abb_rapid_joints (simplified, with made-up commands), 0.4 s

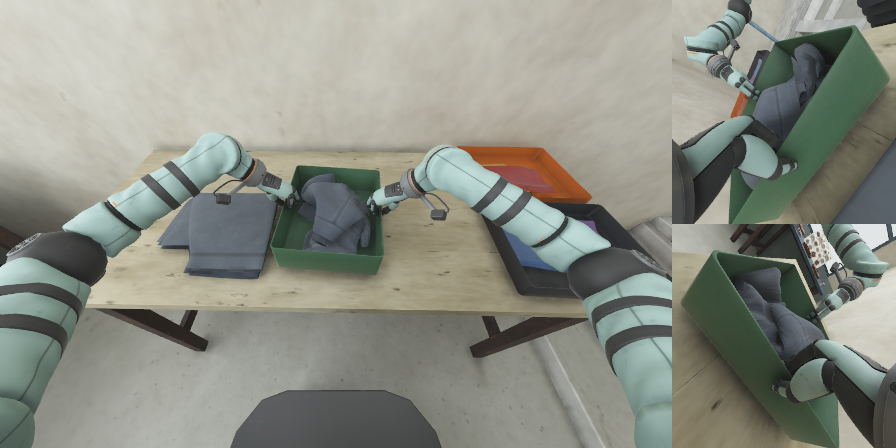R joints 62 49 -43 94 102 -74 -22, 567 -116 888, 26 -2 -97, 10 100 0, 0, tips 13 36 103, 17 46 105, 4 47 104. L joints 68 48 -47 81 118 -77 -42, 590 130 891, 26 -3 -97, 9 100 0, 0, tips 13 -34 104, 18 -43 106, 4 -44 105. Torso joints 202. Base. Head 0 40. Camera 169 0 1321, 64 0 -77, 0 -100 0
T_ROB_R: MoveAbsJ [62.1,48.7,-43.0,93.5,102.2,-74.1,-22.3], v10, fine, tool0;
T_ROB_R: g_MoveTo 0.0;
T_ROB_R: Set_thumb [13.0,36.4,103.3];
T_ROB_R: Set_index [16.9,45.8,105.3];
T_ROB_R: Set_middle [3.6,46.7,104.2];
T_ROB_L: MoveAbsJ [67.6,48.2,-46.7,80.9,117.5,-77.4,-42.4], v10, fine, tool0;
T_ROB_L: g_MoveTo 0.0;
T_ROB_L: Set_thumb [12.9,-33.9,104.1];
T_ROB_L: Set_index [17.8,-43.2,105.7];
T_ROB_L: Set_middle [3.7,-43.8,105.3];
Set_torso [201.7];
Set_base [0.0,0.0,0.0];
Set_head [0.0,40.0];

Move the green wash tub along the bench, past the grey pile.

T_ROB_R: MoveAbsJ [63.6,48.7,-43.0,92.8,103.4,-75.1,-21.8], v30, fine, tool0;
T_ROB_R: Set_thumb [16.1,60.5,89.5];
T_ROB_R: Set_index [16.4,26.4,95.6];
T_ROB_R: Set_middle [4.3,38.5,99.9];
T_ROB_L: MoveAbsJ [68.9,48.1,-46.6,80.0,118.5,-78.5,-42.1], v20, fine, tool0;
T_ROB_L: Set_thumb [16.1,-60.7,89.6];
T_ROB_L: Set_index [15.1,-23.1,94.8];
T_ROB_L: Set_middle [4.1,-33.7,99.5];
Set_base [0.0,0.1,0.0];
